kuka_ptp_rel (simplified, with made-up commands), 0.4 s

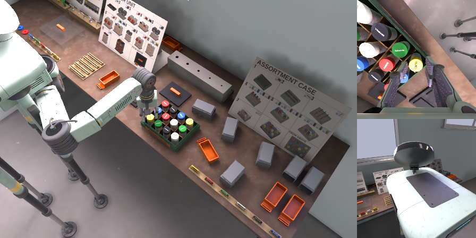R joints 116 103 -80 115 -74 93 133, 462 -364 78, 0 0 -100, -73 69 0, 43. Torso joints 588. Base. Camera 11 -953 1143, 41 38 -83, 68 -74 0

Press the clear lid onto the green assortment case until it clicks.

PTP_REL {A1 -0.80, A2 2.13, A3 7.37, A4 0.90, A5 5.30, A6 4.95, A7 -13.86}
GRIP(32.6)
